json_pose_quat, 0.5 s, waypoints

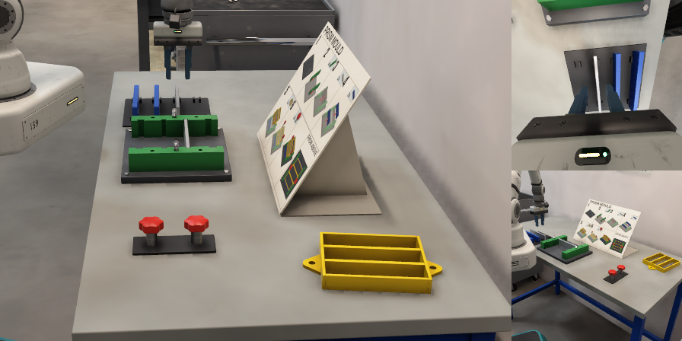R 301 391 108, 0 -2 -100, -92 -39 1, 34. Base. Camera 1030 -1423 693, -26 88 -39, 96 29 2
{"arm": {"position": [0.301, 0.391, 0.108], "rotation": [0.007, 0.833, -0.553, 0.004], "gripper": 0.034}, "base": [0.000, 0.000, 0.000]}

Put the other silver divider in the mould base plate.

{"arm": {"position": [0.290, 0.414, 0.102], "rotation": [0.004, 0.834, -0.551, 0.000], "gripper": 0.037}, "base": [-0.001, 0.000, 0.001]}
